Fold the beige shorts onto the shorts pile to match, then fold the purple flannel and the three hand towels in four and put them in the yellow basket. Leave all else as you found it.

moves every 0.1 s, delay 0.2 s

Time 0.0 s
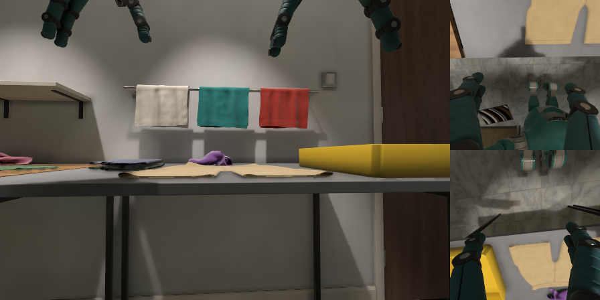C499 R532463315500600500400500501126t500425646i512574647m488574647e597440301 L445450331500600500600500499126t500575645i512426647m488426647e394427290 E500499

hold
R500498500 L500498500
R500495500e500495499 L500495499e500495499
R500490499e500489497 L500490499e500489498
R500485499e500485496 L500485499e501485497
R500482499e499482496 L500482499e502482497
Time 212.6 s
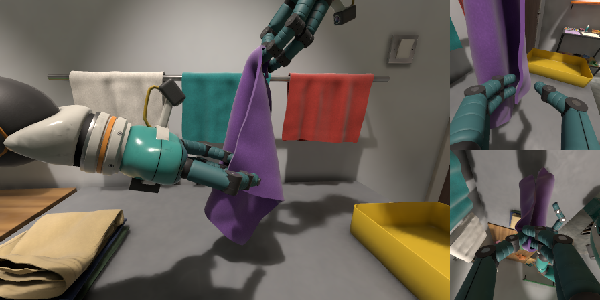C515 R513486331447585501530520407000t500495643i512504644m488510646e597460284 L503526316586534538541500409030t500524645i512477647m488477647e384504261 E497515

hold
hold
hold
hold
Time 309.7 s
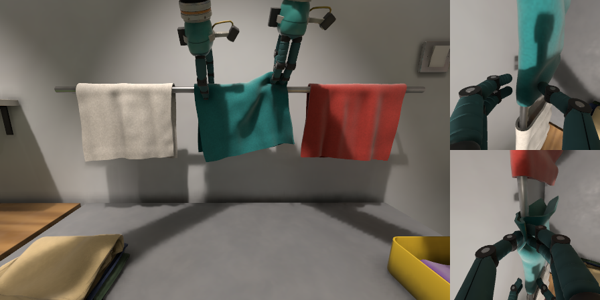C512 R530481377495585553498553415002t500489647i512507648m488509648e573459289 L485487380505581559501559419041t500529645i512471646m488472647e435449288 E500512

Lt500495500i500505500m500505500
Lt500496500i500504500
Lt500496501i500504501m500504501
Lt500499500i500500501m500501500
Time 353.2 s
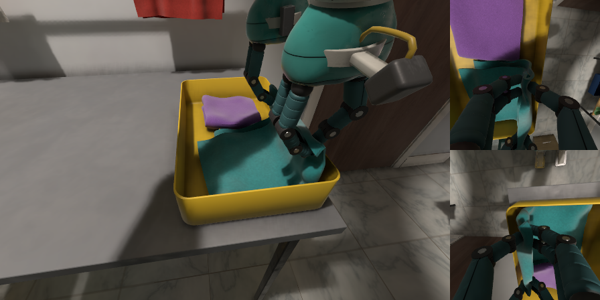C542 R525542301513599509402514488002t500490643i512510645m488509645e590469295 L520542335514599502598486513006t500512644i512488646m488489645e457474284 E492542

R493484500503500502500 L493483499502500500500
R491480499504500502500 L491480499502500500500
R489479498504499502500 L489478498503500501500
R488478499504499502500 L488477498503500501500
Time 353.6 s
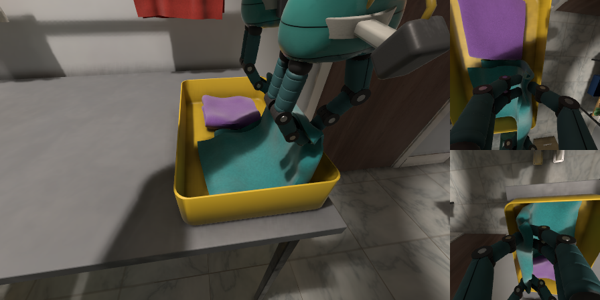C542 R522535300511599513401512488002t500490643i512510645m488509645e589467296 L517535334514599505598486513006t500512644i512488646m488489645e452471285 E492542

R488478499504500502500 L488477498503500500500
R488478498504500502500 L488478497503500500500
R487478498504499502500 L488478498503500501500
R487479498504499503500 L487478498503500501500
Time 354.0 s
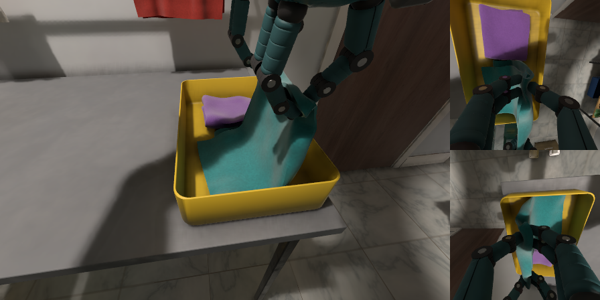C542 R516526300507598519401510488002t500490643i512510645m488510645e586462297 L512525334513599510598486512006t500512644i512488646m488489645e443465286 E492542

R487479498504500503500 L487478497503500500500
R486479497505500502500 L486478497503500498500
R485478497507500502500 L485477498503500497500
R485477498507499503500 L485476498503500496500
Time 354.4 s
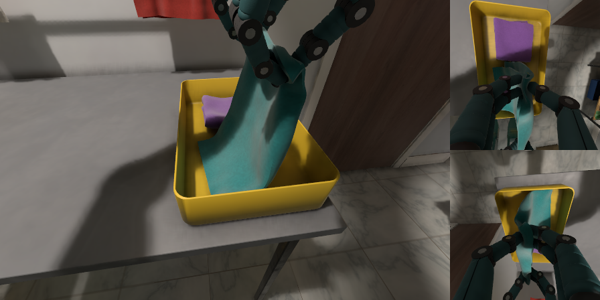C542 R510516299503597525401507488002t500490643i512510645m488510645e583457298 L506515333513598515598485511006t500512644i512488646m488489645e435458286 E492542

R486476498507499503500 L485476498504500496500
R485477497507500503500e485482500 L484477497504500496500t500489496
R484479497507500502500 L484478497504500496500
R483480497506499502500 L483480497504500496500
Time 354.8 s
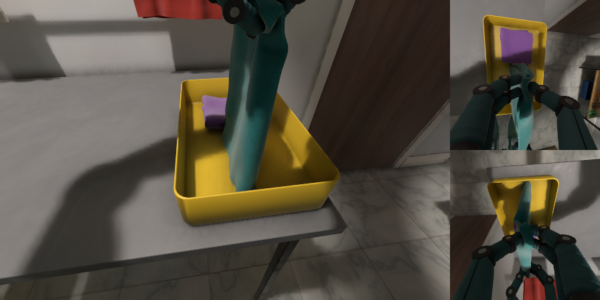C542 R504506298499593536401504488002t500490643i512510645m488510645e577451299 L499505332519596521597479510006t500512644i512489646m488489645e424454284 E492542

R483482497506499503500 L482482498504500496500
R483485497507500503500 L481485498503500497500m500508497
R481487496507500503500 L480488497503500497500i500509497
R477491496505500502500 L477491496
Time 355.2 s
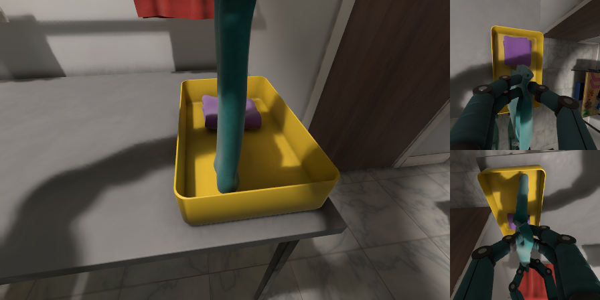C542 R496497297495589545401501487002t500490643i512510645m488510645e569444299 L492496331524593527596472509006t500512644i512488646m488489645e413450280 E492542

R474493497 L473493496501500499500
R471494497502500500500 L470494496t500488495
R469494496 L469495496501500500500
R472495496501499500500 L472496496
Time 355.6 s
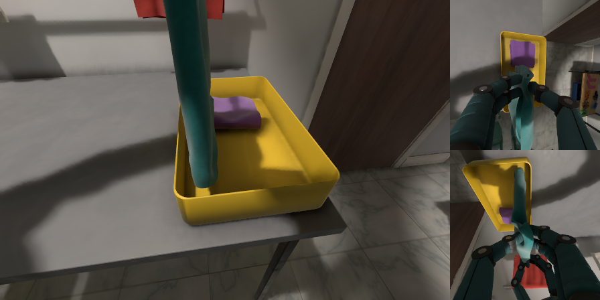C542 R486493296494586550401500487002t500490643i512509645m488510645e558441299 L481492329527592530595469508006t500512645i512489646m488490645e403450275 E492542

R477498497501499500500 L478498497
R487504498500500500500 L488504499499500502500
R496512499498500500500 L496512501498500504500
R500520501496500500500 L500520501497500505500
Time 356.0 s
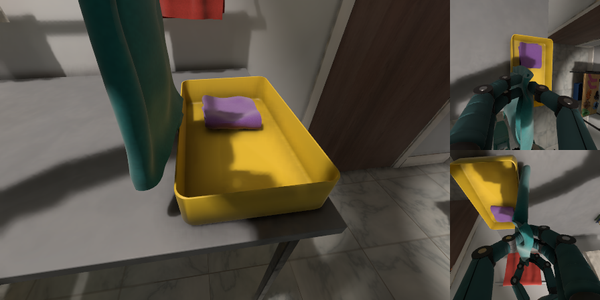C542 R474492294494585552401501487002t500490643i512509645m488510645e546440297 L470491328527591531595470508006t500512645i512489646m488490645e394450269 E492542

R502523501495500500500 L502523501497499504500
R508517501495500499500 L509518501497499503500i500510496e512502508
R516510502496500498500 L517510502498500502500
R525506503497500498500 L526505504499500502500
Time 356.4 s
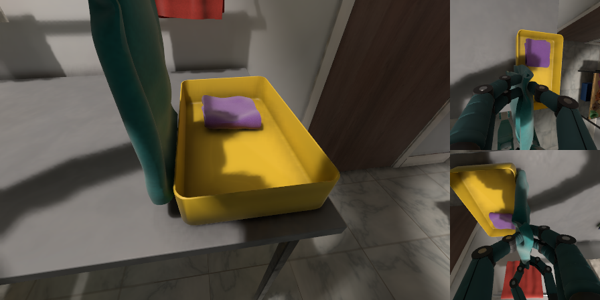C542 R475500294494588546401500487002t500490643i512509645m488510645e545445299 L470500328521594526597476510006t500512645i512488646m488489645e395452271 E492542

R530506504496501498500 L530506505498500502500
R529506505496501498500 L529506505498500502500
R526508504495500497500 L526508503497500502500
R523510503495500497500 L524510503497500502500
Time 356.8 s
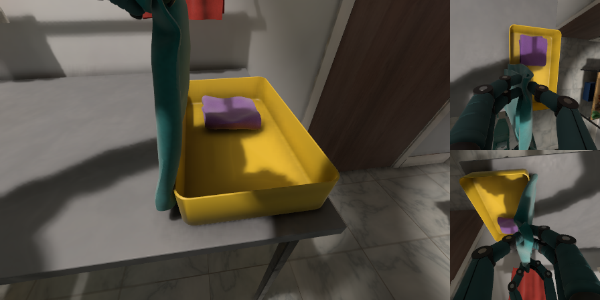C542 R486503296497591541401502488002t500490643i512509645m488510645e555447300 L481503330518596524597479510006t500512645i512488646m488489645e405452277 E492542

R522511503495501497500 L523512503497500503500
R522513503494501497500 L522514503497500503500m500509497
R522514504494500498500 L523514504497500502500
R521515504494500498500e522506498 L522514504497500501500
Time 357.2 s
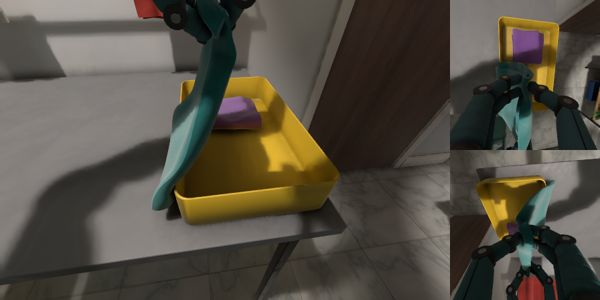C542 R496508297501594534401506488002t500490643i512510645m488510645e565451300 L492508331514597519598484511006t500512645i512488646m488489645e418454282 E492542

R520515503495501498500 L521515503498500501500
R519516502495501498500 L519516502498500501500t500488495
R518517502495500498500 L518516503498500500500
R518518503495500499500 L518518503498500499500
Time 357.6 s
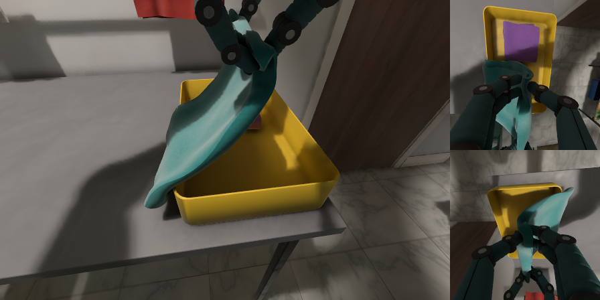C542 R505515298504597526401507488002t500490643i512510645m488509645e575454299 L501514332512598514598486512006t500512645i512488646m488489646e429457285 E492542

R518518503496500499500 L518520502497500499500
R517519503496500498500 L517520502
R516519504496500498500 L516519502498500500500
R516520504496501498500 L516520503497500500500
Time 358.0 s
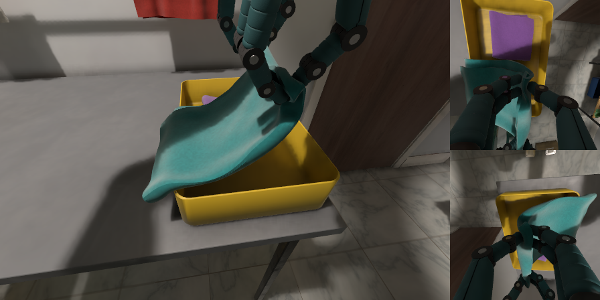C542 R513522299506598520401508488002t500490643i512510645m488509645e583459298 L508521333513599511598486512006t500512645i512488646m488489646e438462286 E492542

R515521502496501498500 L516521503497500499500
R514521502497500498500 L515521502498500499500
R513521502497500498500 L513520502498501500500
R511520502497500498500 L511519502498501500500
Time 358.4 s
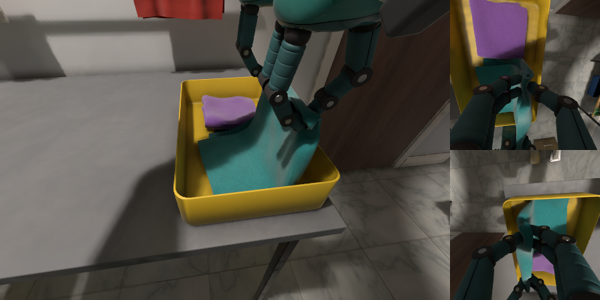C542 R520532301509599513401511488002t500490643i512510645m488509645e588464296 L516532334513599506598486513006t500512645i512488646m488489646e448467286 E492542

R510517502498500498500 L509517502
R508513501499500498500 L507513501499500500500
R505508501 L505509500
R502504500 L502505500
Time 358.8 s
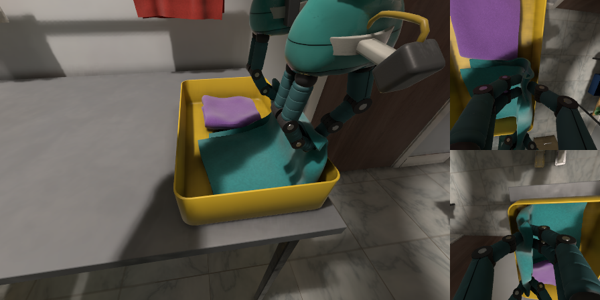C542 R525540301512599509402513487002t500490643i512510645m488509645e591468295 L521540335514599503598486512006t500512645i512488646m488489646e457473284 E492542

hold
R500500500
hold
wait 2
R497501499 L498500500
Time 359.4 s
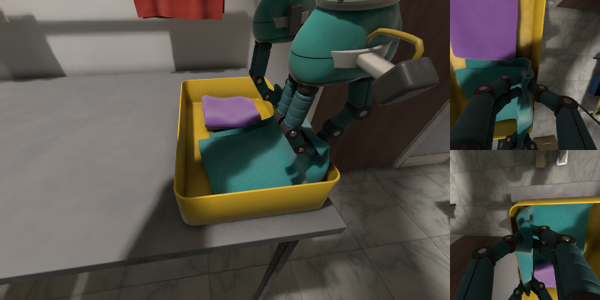C542 R526542301513599509402514487002t500490643i512510645m488509645e592469294 L522541335514599503598486512006t500512645i512488646m488489646e459474284 E492542

R494501499 L495501500499500500500
R490502499499500500500 L491503500
R487503498 L488504499
R485504498499500499500 L485505498500499500500
R484505497499500499500 L483506498
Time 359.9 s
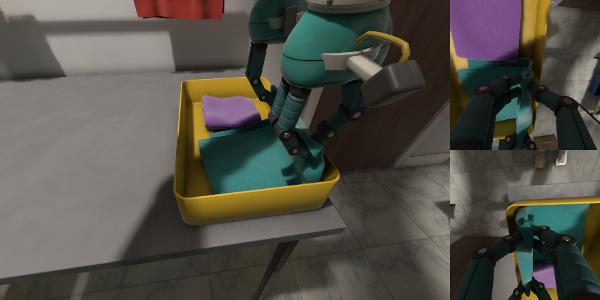C542 R525542301513599509402514487002t500490643i512510645m488509645e590470295 L520542335514599502598486512006t500512645i512488646m488489646e457474284 E492542

R483506497499501500500 L483507499
R484507498499501501500 L484507499499500500500
R485508498 L484508498
R485508498499500501500 L484508498
